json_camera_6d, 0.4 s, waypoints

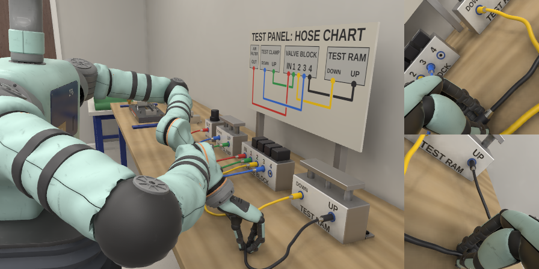R 91 223 663, 4 96 27, 97 3 -25, 1, tips 12 29 106, 21 41 105, 6 44 106. L 23 158 894, -1 96 27, -95 8 -32, 11, tips 12 -24 106, 21 -47 107, 6 -48 106. Base. Camera 411, 0 -96 -27
{"right": {"position": [0.091, 0.223, 0.663], "rotation": [0.248, -0.269, 0.931, 0.968, 0.025, -0.251], "gripper": 0.001, "thumb": [0.012, 0.029, 0.106], "index": [0.021, 0.041, 0.105], "middle": [0.006, 0.044, 0.106]}, "left": {"position": [0.023, 0.158, 0.894], "rotation": [0.326, 0.259, -0.909, -0.945, 0.084, -0.316], "gripper": 0.011, "thumb": [0.012, -0.024, 0.106], "index": [0.021, -0.047, 0.107], "middle": [0.006, -0.048, 0.106]}, "base": [0.000, 0.000, 0.000]}

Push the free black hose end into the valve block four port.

{"right": {"position": [0.092, 0.225, 0.663], "rotation": [0.248, -0.267, 0.931, 0.968, 0.026, -0.250], "gripper": 0.000, "thumb": [0.015, 0.054, 0.096], "index": [0.017, 0.032, 0.101], "middle": [0.004, 0.033, 0.100]}, "left": {"position": [0.024, 0.161, 0.895], "rotation": [0.327, 0.261, -0.908, -0.945, 0.087, -0.315], "gripper": 0.000, "thumb": [0.014, -0.050, 0.097], "index": [0.018, -0.039, 0.102], "middle": [0.005, -0.039, 0.101]}, "base": [0.000, 0.000, 0.000]}
